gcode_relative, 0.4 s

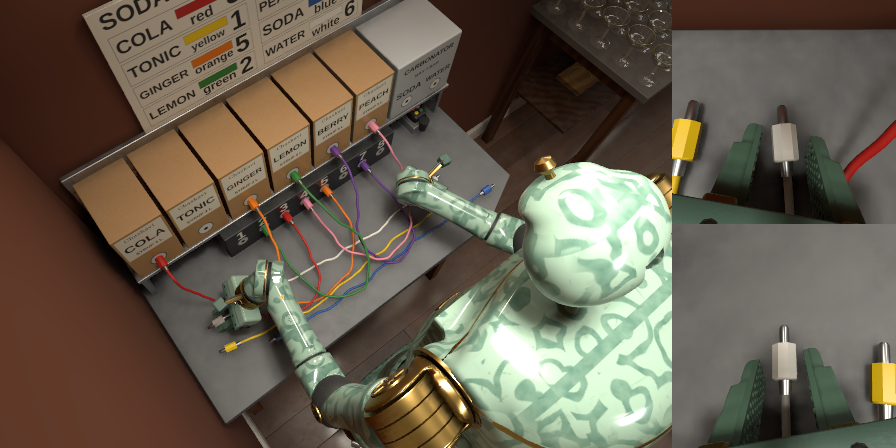R 434 -270 21, 18 -62 -77, -96 -28 0, 30. L 453 373 19, 19 61 -77, 96 -30 0, 33. Base. Camera 54 369 1212, 33 -27 -90, -61 -79 2

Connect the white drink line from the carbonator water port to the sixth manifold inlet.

T1 G91 G1 X-0.4 Y0.1 Z-0.4 A0.0 B0.0 C0.0 S0.3
T2 G91 G1 X0.3 Y0.3 Z-0.4 A0.0 B0.0 C0.0 S0.4
